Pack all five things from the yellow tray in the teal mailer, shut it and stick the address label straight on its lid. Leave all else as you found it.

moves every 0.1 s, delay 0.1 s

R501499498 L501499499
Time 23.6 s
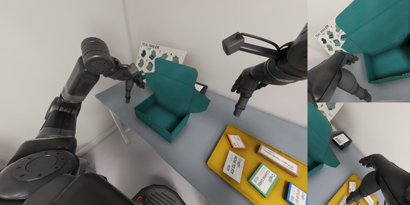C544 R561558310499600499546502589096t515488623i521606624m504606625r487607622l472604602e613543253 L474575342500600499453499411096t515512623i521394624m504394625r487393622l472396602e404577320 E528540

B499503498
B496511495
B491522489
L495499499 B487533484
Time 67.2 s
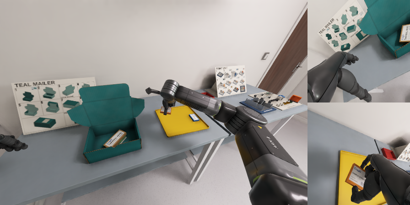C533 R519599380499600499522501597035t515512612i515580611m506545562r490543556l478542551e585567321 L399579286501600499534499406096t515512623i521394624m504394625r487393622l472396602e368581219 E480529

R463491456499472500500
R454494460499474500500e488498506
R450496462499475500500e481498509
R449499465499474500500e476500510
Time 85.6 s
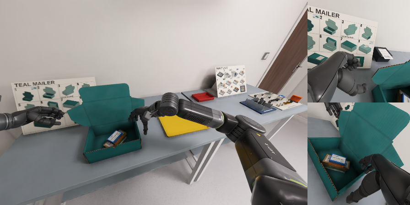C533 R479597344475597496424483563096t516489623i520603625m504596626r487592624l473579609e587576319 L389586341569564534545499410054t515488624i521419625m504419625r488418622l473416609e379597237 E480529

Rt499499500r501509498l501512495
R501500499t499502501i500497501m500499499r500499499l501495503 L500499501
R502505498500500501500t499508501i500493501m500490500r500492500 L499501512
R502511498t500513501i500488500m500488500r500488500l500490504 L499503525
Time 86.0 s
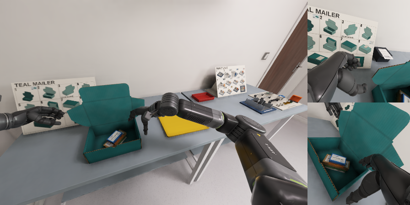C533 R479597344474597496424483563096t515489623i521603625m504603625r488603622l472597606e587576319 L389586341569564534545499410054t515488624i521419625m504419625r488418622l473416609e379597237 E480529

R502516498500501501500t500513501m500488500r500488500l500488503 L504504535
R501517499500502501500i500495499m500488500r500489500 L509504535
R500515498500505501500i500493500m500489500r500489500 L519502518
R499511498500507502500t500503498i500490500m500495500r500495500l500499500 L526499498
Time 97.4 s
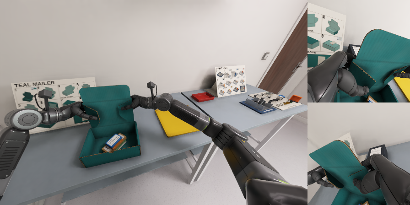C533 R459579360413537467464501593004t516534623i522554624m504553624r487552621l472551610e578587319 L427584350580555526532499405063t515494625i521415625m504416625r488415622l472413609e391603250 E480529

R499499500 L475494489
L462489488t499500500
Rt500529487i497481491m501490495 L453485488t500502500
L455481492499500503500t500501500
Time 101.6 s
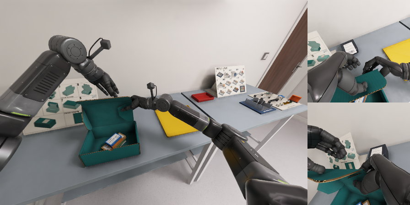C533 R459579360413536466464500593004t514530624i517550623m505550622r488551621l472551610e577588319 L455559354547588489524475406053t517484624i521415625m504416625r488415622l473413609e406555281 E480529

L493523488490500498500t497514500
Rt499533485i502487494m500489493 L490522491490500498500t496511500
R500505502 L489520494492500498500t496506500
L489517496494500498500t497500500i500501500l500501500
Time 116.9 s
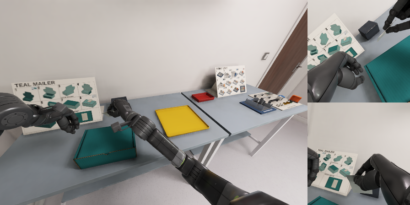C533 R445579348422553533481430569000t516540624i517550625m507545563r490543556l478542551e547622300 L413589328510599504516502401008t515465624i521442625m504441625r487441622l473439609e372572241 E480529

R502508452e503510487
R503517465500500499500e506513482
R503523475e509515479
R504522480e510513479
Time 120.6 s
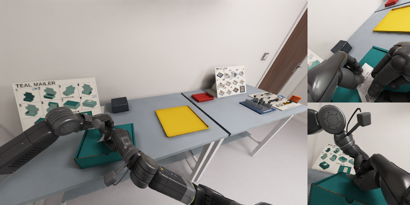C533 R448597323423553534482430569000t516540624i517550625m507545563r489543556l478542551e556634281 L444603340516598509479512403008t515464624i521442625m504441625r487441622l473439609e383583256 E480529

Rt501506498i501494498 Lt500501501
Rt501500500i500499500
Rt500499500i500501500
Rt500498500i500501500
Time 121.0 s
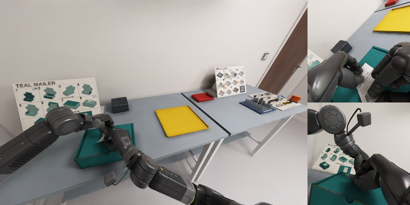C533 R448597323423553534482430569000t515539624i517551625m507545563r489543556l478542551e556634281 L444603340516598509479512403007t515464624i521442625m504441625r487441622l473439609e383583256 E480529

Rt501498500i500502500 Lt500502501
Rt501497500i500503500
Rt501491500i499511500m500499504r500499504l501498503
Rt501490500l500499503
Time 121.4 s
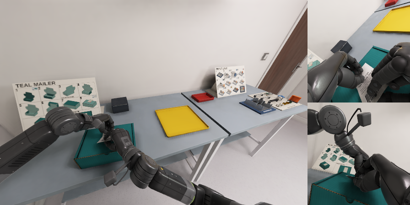C533 R448597323423553534482430569000t515535624i517553625m507545563r489543556l478542551e556634281 L444603340516598509479512403007t515464624i521442625m504441625r487441622l473439609e383583256 E480529

Rt501491500i499508500m500499508r501497504l501498506 Lt500503501
Rt501494500r500499505l500499503
R501498498t502496500m500501504
R502499495m500500502r500501503l500500502
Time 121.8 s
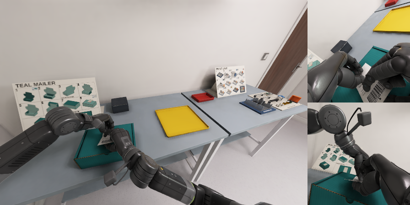C533 R448597323423553534482430569013t514525624i516563625m507543571r490540562l478540556e556634281 L444603340516598509479512403008t515464625i521442625m504441625r487441622l473439609e383583256 E480529

R503499491m500500502r500500502
R504498488t503500501r500500502
R504496486t504500501m500500502l501500501 Lt499502500
R504495485t505500501l501500501 Lt498501500
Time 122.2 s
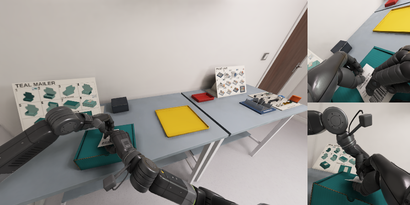C533 R448597321423553534482430569013t512525624i516563625m507543573r490541565l478540558e556635279 L445603340516598508479512403009t517466625i521442625m504441625r487441622l473439609e383583256 E480529

R503496488t506500500 L499508500t497500499
R502497493t502502500l500499501 Lt497502500
R501500499t498504500
Lt497503501
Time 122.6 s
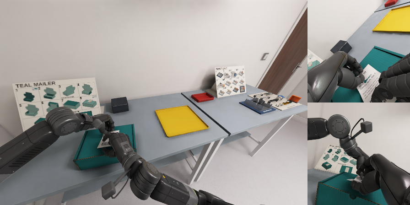C533 R449596317422553534482430569011t517527625i516563625m507543574r490541566l478539559e555636277 L445604340516598509479512403007t516464624i521442625m504441625r487441622l473439609e383583256 E480529

hold
hold
Lt496504501
R499500501
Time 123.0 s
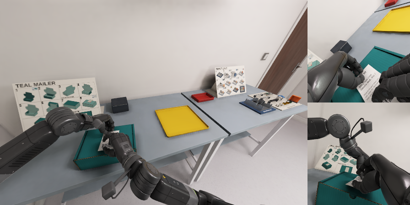C533 R449596317422553534482430569009t515530625i516563625m507543574r490541566l478539560e556636277 L445603340516598509479512403007t516464624i521442625m504441625r487441622l473439609e383583256 E480529

R499500502
R499500502
hold
Lt496505501
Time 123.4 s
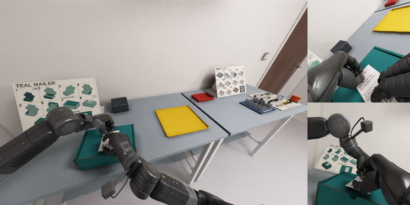C533 R449596317422553534482430569009t515530625i516563625m507543574r490541566l478539560e555636277 L445603340516598509479512403007t516464624i521442625m504441625r487441622l473439609e383583256 E480529

Lt495505502
hold
hold
Lt495506501
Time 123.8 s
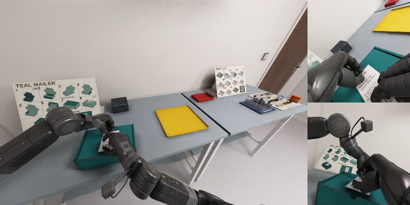C533 R449596317422553534482430569009t515530625i516563625m507543574r490541566l478539560e555636277 L445603340516598509479512403007t515464625i521442625m504441625r487441622l473439609e382583256 E480529

hold
R504498502t500495500i499506500e503499504 L498505500
R513492504t500489500i499511500e511497508 L498500500499501501500
R523486508t500485500i499516500e519493514 L501495495499502501500t495507501
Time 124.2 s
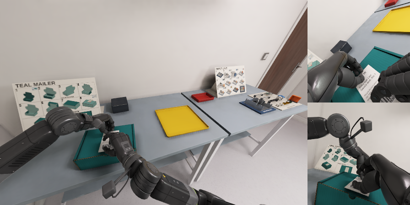C533 R450595317422553534482430569013t515527625i515567625m507543574r490541566l478539560e556636277 L445603340516598508479512403007t515464625i521442625m504441625r487441622l473439609e383583256 E480529

R531483515t500483499i500516500e527488518 L506493482
R535483521t500489500i500511500e533484520 L511494472t501500500
R537483525t500494500e538480521 L512499470t504496499
R537483527e540477520 L509505477t504495499
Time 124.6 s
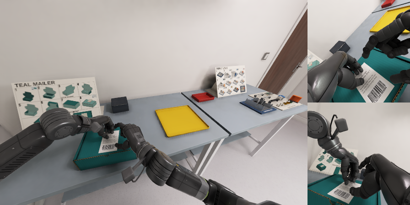C533 R462589323423553534482430569040t515509624i515585625m507543574r490541566l478539560e566631284 L447601332516598508477511403012t512469625i521442625m504441625r487441622l473439609e381582254 E480529

R535483529e541474519 L505509488
R534483529e540472516 L501509496
R532483527e538472512 L500505500
R529485524e533475507 L500502500
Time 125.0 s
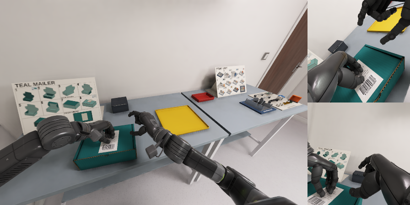C533 R476582335422553534482430569041t515508625i515585625m507543574r490541566l478539560e582621292 L449603328516598508477511403008t515465624i521442625m504441625r487441622l473439609e380583251 E480529

R523488519e526479504 L501497501
R515492513e517486502 L502493496
R507496506e508493501 L504490487
Re502498500 L504493479
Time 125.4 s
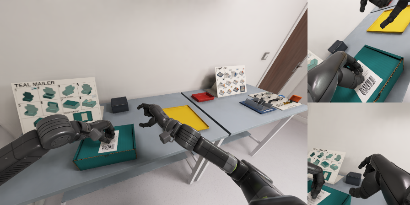C533 R484578342422553534482430569041t515508625i515585625m507543574r490541566l478539560e593612293 L449602326516599507477511403008t515465624i521442625m504441625r487441622l473439609e380583251 E480529

R500499498 L503500478
L502506484
L501510492
L501509497
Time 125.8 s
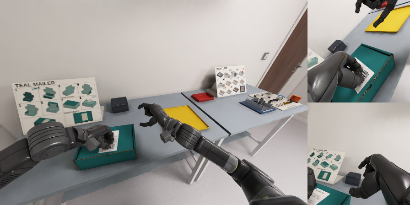C533 R485578342422553534482430569041t515508625i515585625m507543574r490541566l478539560e593612294 L451602320516598508477511403008t515465625i521442625m504441625r487441622l473439609e378583248 E480529

hold
L500501500
L500495500
L498490509t501502500
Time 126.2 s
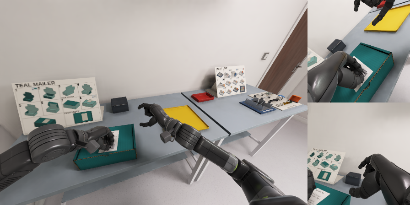C533 R485578342422553534482430569041t515508625i515585625m507543574r490541566l478539560e593612294 L451604319516599507477511403007t515464624i521442625m504441625r487441622l473439609e378584247 E480529

L494488528
L491493541
L491500542t500499500
L493506531t500499500
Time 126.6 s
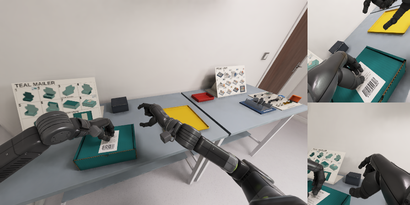C533 R485578342423553534482430569041t515508625i515585625m507543574r490541566l478539560e593612294 L448601331516599507477510403009t515465624i521442625m504441625r487441622l473439609e380582252 E480529

L496510515
L499509503e500502499
L500505498
hold
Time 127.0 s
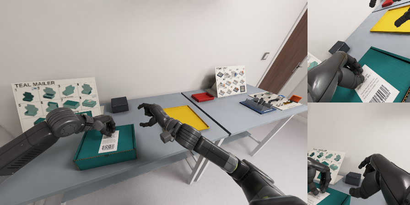C533 R485578342422553534482430569041t515508625i515585625m507543574r490541566l478539560e593612293 L447603337516598507477511403007t516464624i521442625m504441625r487441622l473439609e383583255 E480529

Lt499502501
hold
L500504499
Lt499503501
hold
R499499499 Lt500504501
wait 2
Lt500504501
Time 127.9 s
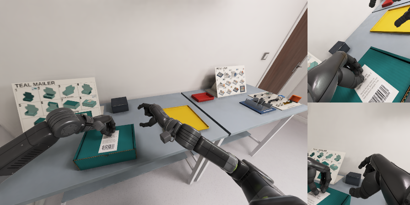C533 R484578342422553534482430569041t515508625i515585625m507543574r490541566l478539560e593612294 L447603337516598508477511403007t515463624i521442625m504441625r487441622l473439609e382582256 E480529

Lt500505501
L500503499t500507501i500498500m500498500r500498500l500498500
L500491498t500514500i500492500m500492500r500492500l500492500
L499477497t500522500i500487500m500487500r500491500l500491500
L493461494t500521499i500484500m500486500r500488500l500488500
L484455490t500515500i500483500m500484500r500485500l500485500
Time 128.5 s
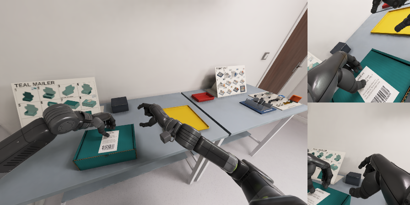C533 R484578342422553534482430569041t515508625i515585625m507543574r490541566l478539560e593612293 L447598336516599507477511403034t515480624i521431625m504431625r487433622l473431609e382581256 E480529

L470459484t500509500i500486500m500486500r500487500l500483500
L460469479r500488500
L455477477
L456480478
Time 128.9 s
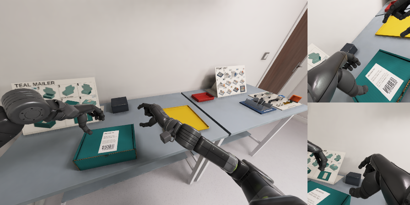C533 R484578342422553534482430569041t515508625i515585625m507543574r490541566l478539560e593612293 L434583330516598508477511403062t515492624i521415625m504415625r487416622l473412609e377573251 E480529

L463484481l499499499
L471486485l499498499e489491478
L484492491t500499500l500500499
L494496497l500501500
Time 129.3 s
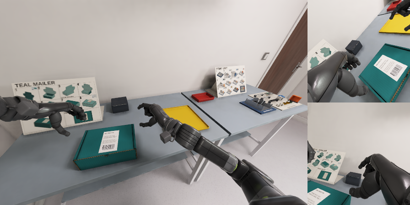C533 R485578342422553534482430569041t515508625i515585625m507543574r490541566l478539560e593612294 L420577323516598508477511403063t515493624i521415625m504415625r487414622l472410609e371570239 E480529

hold
hold
hold
hold
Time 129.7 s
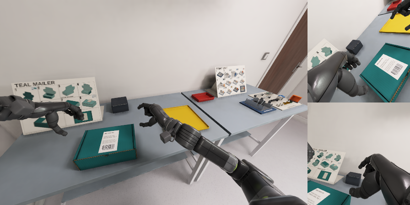C533 R485578342423553534482430569041t515508625i515585625m507543574r490541566l478539560e593612294 L419577323516598507477511403062t515492624i521415625m504415625r487414622l472412609e370569238 E480529

hold
hold
hold
hold
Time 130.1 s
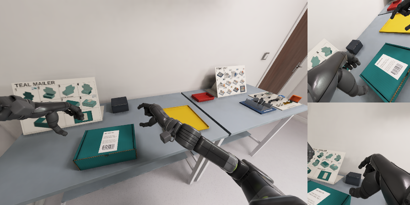C533 R485578342423553534482430569041t515508625i515585625m507543574r490541566l478539560e593612294 L419577323516598507477511403062t515492624i521415625m504415625r487414622l472412609e370569238 E480529

hold
hold
hold
hold
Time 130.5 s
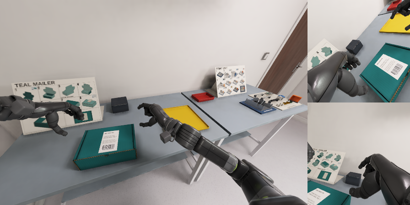C533 R485578342422553534482430569041t515508625i515585625m507543574r490541566l478539560e593612294 L419577323516598507477511403062t515492624i521415625m504415625r487414622l472412609e370569238 E480529

done
